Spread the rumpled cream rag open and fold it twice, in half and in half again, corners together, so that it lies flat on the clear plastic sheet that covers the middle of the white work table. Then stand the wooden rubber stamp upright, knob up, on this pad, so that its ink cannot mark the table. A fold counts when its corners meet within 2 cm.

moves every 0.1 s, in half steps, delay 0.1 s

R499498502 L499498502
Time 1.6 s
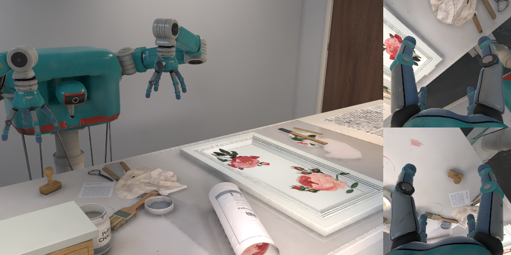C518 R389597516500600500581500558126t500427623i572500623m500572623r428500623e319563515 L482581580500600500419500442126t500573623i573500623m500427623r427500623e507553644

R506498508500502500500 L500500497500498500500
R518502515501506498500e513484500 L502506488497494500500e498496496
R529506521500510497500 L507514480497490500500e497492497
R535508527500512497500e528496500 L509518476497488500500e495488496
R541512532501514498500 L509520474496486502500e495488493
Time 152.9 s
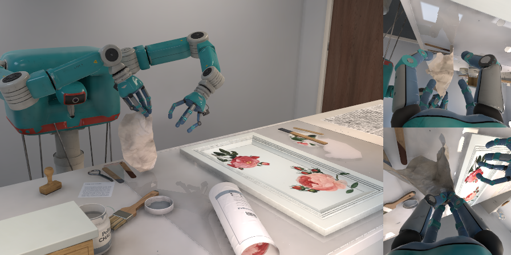C518 R466592562550586503586450488001t500495624i506500627m500509626r491500628e374569535 L494612590444569454579560493069t500541623i541500623m500459624r459500623e511550682

R501476498502502501500 L508490499496500505500
R501478498e503480503 L506492499495500503500
R501480498 L506492499
R498484499 L503492500499500502500
L500494500499500502500
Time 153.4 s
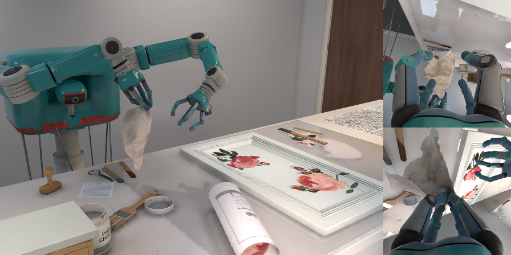C518 R466587561550587503586451487000t500495624i506500627m500509626r491500628e375565536 L496610590442565451577563491069t500541623i541500623m500459624r459500623e511551682

hold
hold
hold
hold
hold
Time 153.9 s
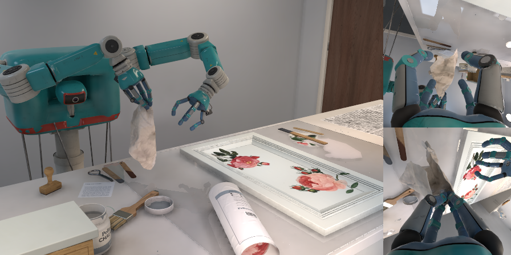C518 R466586561550587503586451487000t500495624i506500627m500509626r491500628e375565536 L496609590441564451577563491069t500541623i541500623m500459624r459500623e511551682

hold
hold
hold
hold
hold
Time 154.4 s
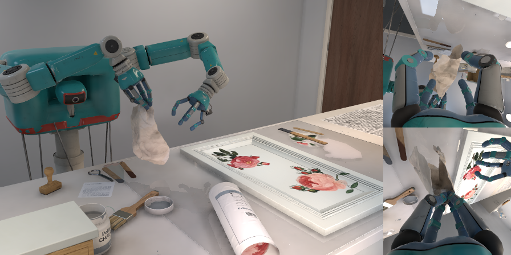C518 R466586561550587503586451487000t500495624i506500627m500509626r491500628e375565536 L496609590441564451577563491069t500541623i541500623m500459624r459500623e511551682

hold
hold
Rt500509495
hold
hold
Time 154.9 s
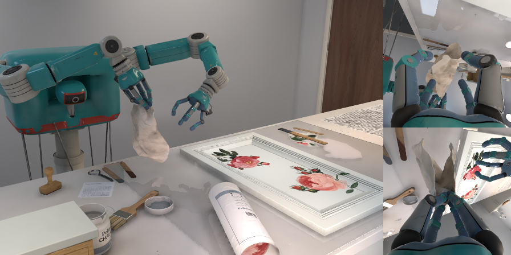C518 R466586561550587503586451487000t500495624i506500627m500509626r491500628e375565536 L496609590441564451577563491069t500541623i541500623m500459624r459500623e511551682

hold
hold
hold
hold
hold
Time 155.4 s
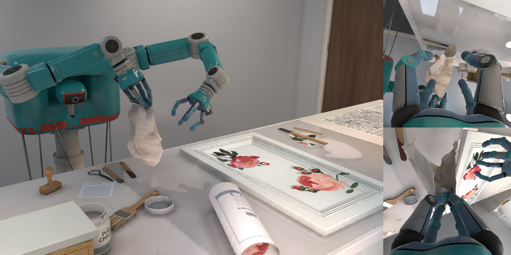C518 R466586561550587503586451487000t500495624i506500627m500509626r491500628e375565536 L496609590441564451577563491069t500541623i541500623m500459624r459500623e511551682

hold
hold
hold
hold
hold
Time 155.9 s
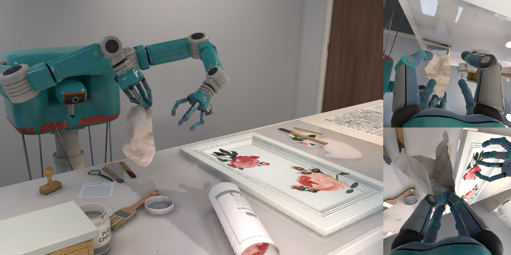C518 R466586561550587503586451487000t500495624i506500627m500509626r491500628e375565536 L496609590441564451577563491069t500541623i541500623m500459624r459500623e511551682

hold
hold
hold
hold
hold
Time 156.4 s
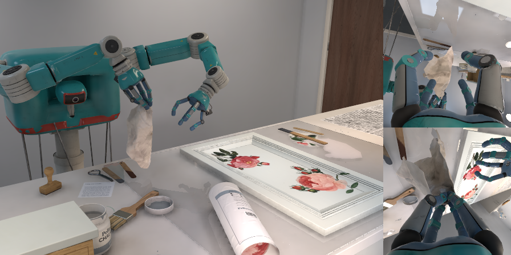C518 R466586561550587503586451487000t500495624i506500627m500509626r491500628e375565536 L496609590441564451577563491069t500541623i541500623m500459624r459500623e511551682

hold
hold
hold
hold
hold
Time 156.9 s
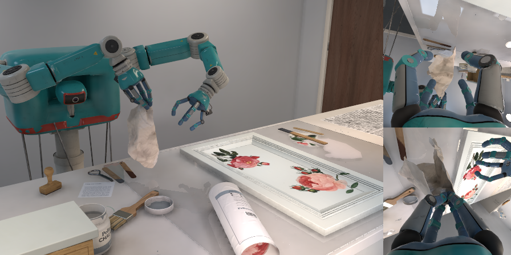C518 R466586561550587503586451487000t500495624i506500627m500509626r491500628e375565536 L496609590441564451577563491069t500541623i541500623m500459624r459500623e511551682

hold
hold
hold
hold
hold
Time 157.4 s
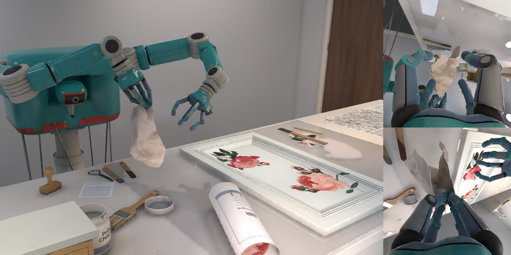C518 R466586561550587503586451487000t500495624i506500627m500509626r491500628e375565536 L496609590441564451577563491069t500541623i541500623m500459624r459500623e511551682

hold
hold
hold
hold
hold
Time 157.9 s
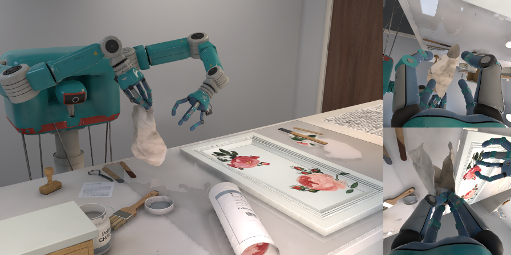C518 R466586561550587503586451487000t500495624i506500627m500509626r491500628e375565536 L496609590441564451577563491069t500541623i541500623m500459624r459500623e511551682

hold
hold
hold
hold
hold
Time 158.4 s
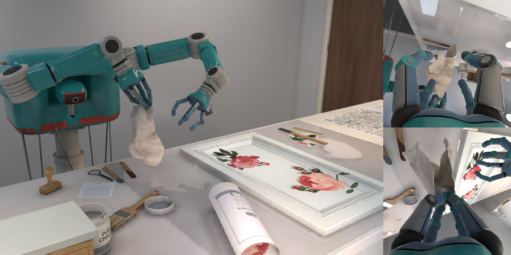C518 R466586561550587503586451487000t500495624i506500627m500509626r491500628e375565536 L496609590441564451577563491069t500541623i541500623m500459624r459500623e511551682

hold
hold
hold
hold
hold
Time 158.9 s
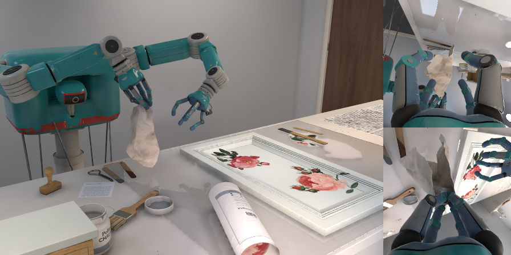C518 R466586561550587503586451487000t500495624i506500627m500509626r491500628e375565536 L496609590441564451577563491069t500541623i541500623m500459624r459500623e511551682

hold
hold
hold
hold
hold
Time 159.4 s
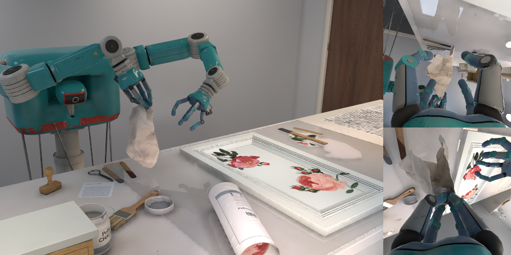C518 R466586561550587503586451487000t500495624i506500627m500509626r491500628e375565536 L496609590441564451577563491069t500541623i541500623m500459624r459500623e511551682

hold
hold
hold
hold
hold
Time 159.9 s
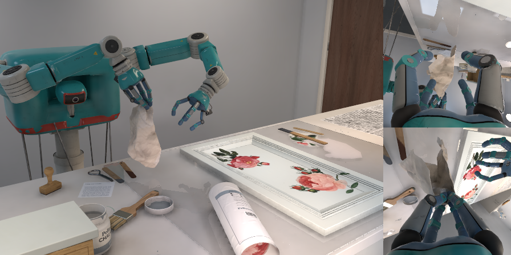C518 R466586561550587503586451487000t500495624i506500627m500509626r491500628e375565536 L496609590441564451577563491069t500541623i541500623m500459624r459500623e511551682

hold
hold
hold
hold
hold
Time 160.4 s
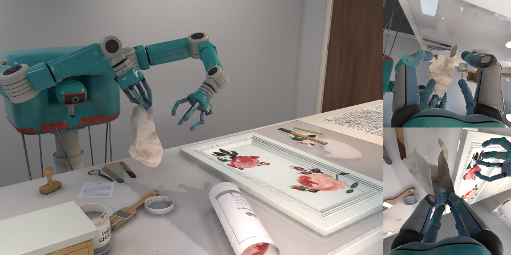C518 R466586561550587503586451487000t500495624i506500627m500509626r491500628e375565536 L496609590441564451577563491069t500541623i541500623m500459624r459500623e511551682

hold
hold
hold
hold
hold
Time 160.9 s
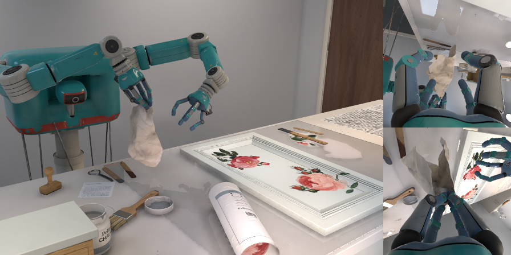C518 R466586561550587503586451487000t500495624i506500627m500509626r492500628e375565536 L496609590441564451577563491069t500541623i541500623m500459624r459500623e511551682

hold
hold
hold
hold
hold
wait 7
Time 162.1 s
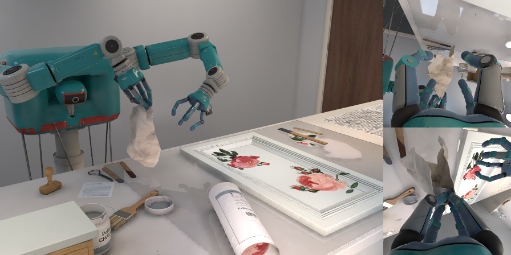C518 R466586561550587503586451487000t500495624i506500627m500509626r491500628e375565536 L496609590441564451577563491069t500541623i541500623m500459624r459500623e511551682

R500496500502502501500 L497496503497498500500
R500496500502506501500 L495494503496496502500
R500496503503508500500 L495492503496494502500
R500496503503510500500 L495492503494494501500
R500496500504510501500 L493494502493492502500
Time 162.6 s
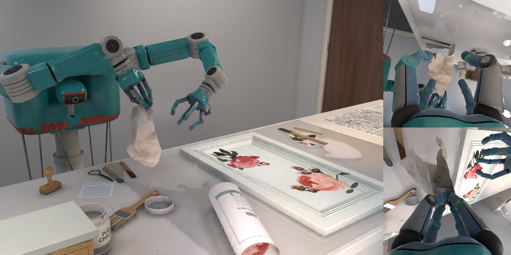C518 R467586561550587503586451482000t500495624i506500627m500509626r491500628e376564537 L495609590443562447577564491069t500541623i541500623m500459624r459500623e511551684

R501496498506512499500 L492494504493492502500
R501496498506514499500 L491492505492492501500
R500496500507514501500 L492490504492490501500
R502496501507514501500 L491492505490490502500
R503496500506514499500 L492494506490490502500
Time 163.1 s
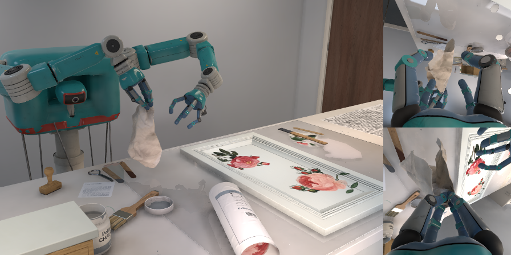C518 R467586560550587502583453469000t500495624i506500627m500509626r491500628e376565537 L493607590446557438576564493069t500541623i541500623m500459624r459500623e510551689

R503496500504516501500 L491492505490490502500
R500496500506516502500 L489490504489488504500
R500498500507516501500 L489490504487488503500
R501498498507518501500 L489492507489490501500
R501496498507518501500 L489490507490490502500
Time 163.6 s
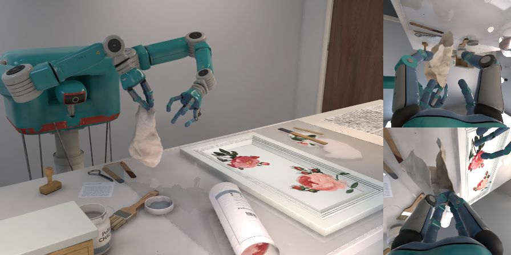C518 R468587559549587499577456454000t500495624i506500627m500509626r491500628e377565538 L491606591452549427576565494069t500541623i541500623m500459624r459500623e508551695

R503494500507516501500 L489490504490488502500
R503496500507516501500 L490492502490488502500
R501496498507516501500 L490492502490488502500
R501496498506516499500 L491492505489488504500
R502496501506516499500 L491490505489490501500
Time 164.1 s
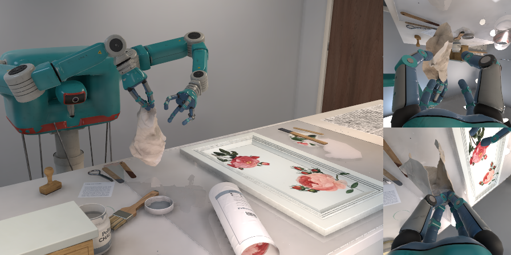C518 R469586559548588498569461439000t500495624i506500627m500509626r491500628e378565539 L489604591460541418574567497069t500541623i541500623m500459624r459500623e506552700

R502496501507516501500 L491492505489490501500
R501496498507514501500 L489492504490490502500
R501496498504512501500 L490492502493492502500
R500498500504512501500 L492492504493492502500
R500498500504512501500 L493494502493492502500
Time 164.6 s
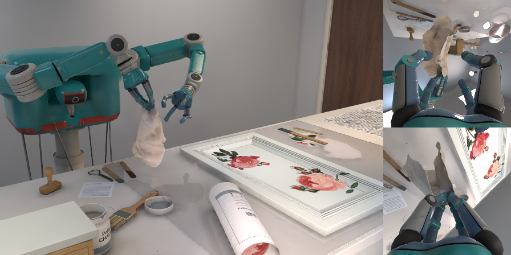C518 R469586558547588496560465429000t500495624i506500627m500509626r491500628e379565540 L487603592467533411573568498069t500541623i541500623m500459624r459500623e505554704

R500496500504510501500 L493494502493494502500
R500494500503508500500 L493494502494496501500
R500496500503506500500 L495494503496496499500
R500496500501504498500 L496494502497496500500
R499496502 L499496502
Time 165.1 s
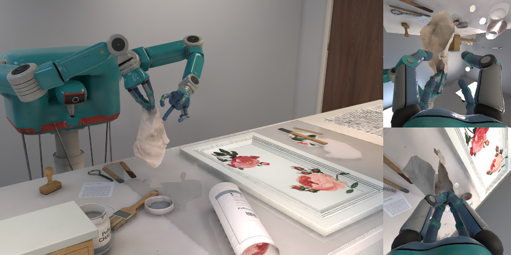C518 R469587558546589495554468423000t500495624i506500627m500509626r491500628e380564541 L485602592472528408573568498069t500541623i541500623m500459624r459500623e504556707

hold
hold
hold
hold
hold
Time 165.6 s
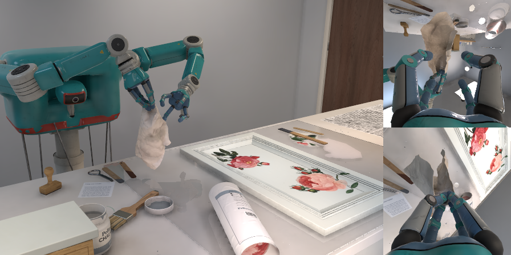C518 R469587558547588495554467422000t500495624i506500627m500509626r492500628e380565541 L485602592472528408573569499069t500541623i541500623m500459624r459500623e504557707

hold
hold
hold
hold
hold
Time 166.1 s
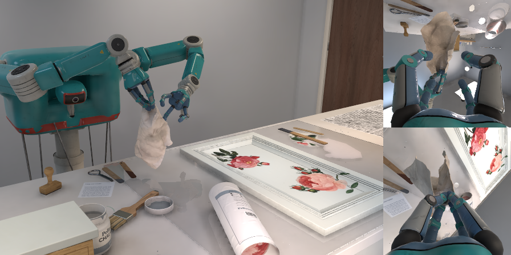C518 R469587558547588495554467422000t500495624i506500627m500509626r492500628e379565541 L485602592472528408573569499069t500541623i541500623m500459624r459500623e504557707

hold
hold
hold
hold
hold
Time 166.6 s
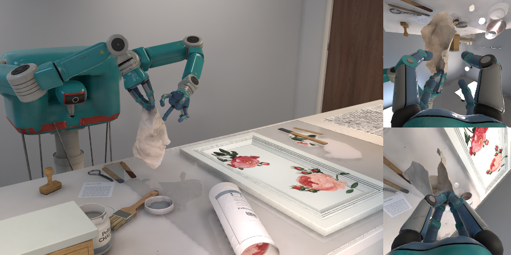C518 R469587558547588495554467422000t500495624i506500627m500509626r492500628e380565541 L485602592472528408573569499069t500541623i541500623m500459624r459500623e504557707

hold
hold
hold
hold
hold
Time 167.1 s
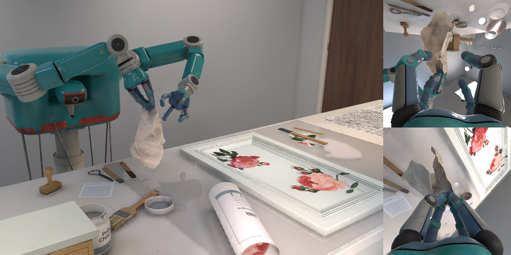C518 R469587558547588495554467422000t500495624i506500627m500509626r492500628e379565541 L485602592472528408573569499069t500541623i541500623m500459624r459500623e504557707

hold
hold
hold
hold
hold
